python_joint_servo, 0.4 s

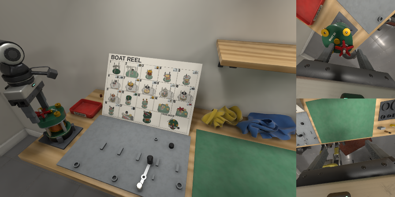R joints 131 64 -98 100 -66 115 -140, 370 -330 363, 0 0 -100, 0 -100 0, 110. L joints 114 78 -116 91 95 -87 -56, 412 473 150, 1 0 -100, -92 -39 -1, 67. Torso joints 418. Base. Head 13 36. Camera 125 20 482, 79 18 -58, 23 -97 0
right.servo_j([2.290, 1.123, -1.705, 1.751, -1.151, 2.014, -2.439])
right.gripper.move(0.110)
left.servo_j([1.995, 1.367, -2.030, 1.587, 1.651, -1.522, -0.976])
left.gripper.move(0.067)
torso.move(0.418)
base.move(0.000, 0.000, 0.000)
head.move(0.229, 0.621)

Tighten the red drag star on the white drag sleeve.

right.servo_j([2.289, 1.125, -1.706, 1.753, -1.152, 2.012, -2.439])
left.servo_j([2.014, 1.350, -2.062, 1.581, 1.659, -1.513, -0.070])
